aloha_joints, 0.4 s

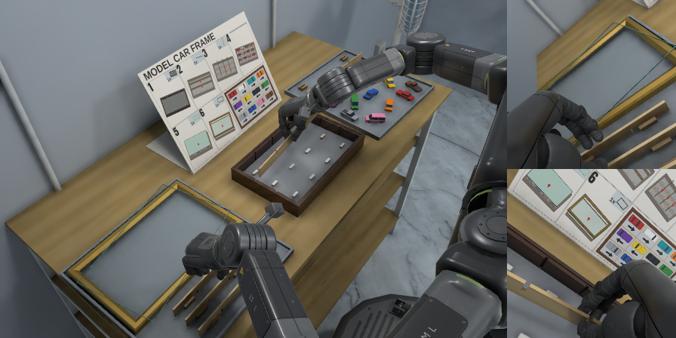R joints 75 37 -79 107 40 -84 76, 527 -125 78, 0 0 -100, 99 -12 0, 1, tips 15 37 124, 24 53 126, 6 54 125, -10 41 62, -21 40 56. L joints 79 78 -84 118 59 -54 44, 459 334 93, 0 -1 -100, -99 10 0, 16, tips 15 -31 124, 23 -62 126, 6 -62 125, -10 -40 66, -22 -39 59. Torso joints 265. Base. Camera 129 701 868, 38 -60 -71, -85 -52 -1
[1.381, 1.363, -1.472, 2.063, 1.025, -0.950, 0.763, 0.17, 0.015, -0.031, 0.124, 0.023, -0.062, 0.126, 0.006, -0.062, 0.125, -0.010, -0.040, 0.066, -0.022, -0.039, 0.059, 1.309, 0.639, -1.380, 1.862, 0.695, -1.465, 1.324, 0.01, 0.015, 0.037, 0.124, 0.024, 0.053, 0.126, 0.006, 0.054, 0.125, -0.010, 0.041, 0.062, -0.021, 0.040, 0.056, 0.265, 0.000, 0.000, 0.000]

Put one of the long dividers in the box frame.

[1.381, 1.362, -1.472, 2.064, 1.024, -0.951, 0.763, 0.17, 0.015, -0.031, 0.124, 0.024, -0.062, 0.126, 0.006, -0.062, 0.126, -0.010, -0.040, 0.065, -0.021, -0.039, 0.060, 1.287, 0.598, -1.410, 1.857, 0.607, -1.538, 1.419, 0.00, 0.015, 0.040, 0.123, 0.024, 0.051, 0.125, 0.006, 0.052, 0.125, -0.010, 0.041, 0.062, -0.021, 0.040, 0.055, 0.265, 0.000, 0.000, 0.000]
